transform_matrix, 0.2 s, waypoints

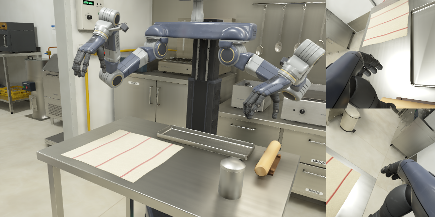R 568 -172 283, 0 0 -100, 100 0 0, 96, tips 15 -12 123, 21 106 124, 4 106 125, -13 107 122, -28 104 102. L 399 433 185, 0 -1 -100, -52 85 -1, 73, tips 15 -3 125, 21 -91 126, 4 -92 125, -12 -92 122, -27 -93 108. Base. Camera 1314 612 448, -82 -51 -28, -53 85 3
right matrix: 0.000 1.000 -0.002 0.568 1.000 0.000 0.000 -0.172 0.000 -0.002 -1.000 0.283; gripper: 0.096; thumb: 0.015 -0.012 0.123; index: 0.021 0.106 0.124; middle: 0.004 0.106 0.125; ring: -0.013 0.107 0.122; little: -0.028 0.104 0.102
left matrix: -0.851 -0.525 0.002 0.399 -0.525 0.851 -0.006 0.433 0.001 -0.007 -1.000 0.185; gripper: 0.073; thumb: 0.015 -0.003 0.125; index: 0.021 -0.091 0.126; middle: 0.004 -0.092 0.125; ring: -0.012 -0.092 0.122; little: -0.027 -0.093 0.108
base: 0.000 0.000 0.000

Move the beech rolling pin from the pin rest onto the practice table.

right matrix: 0.000 1.000 -0.001 0.568 1.000 0.000 0.000 -0.173 0.000 -0.001 -1.000 0.283
left matrix: -0.961 -0.278 -0.001 0.375 -0.278 0.961 -0.006 0.463 0.003 -0.005 -1.000 0.131; gripper: 0.074; thumb: 0.015 -0.002 0.125; ring: -0.012 -0.091 0.122
base: 0.001 0.000 0.000
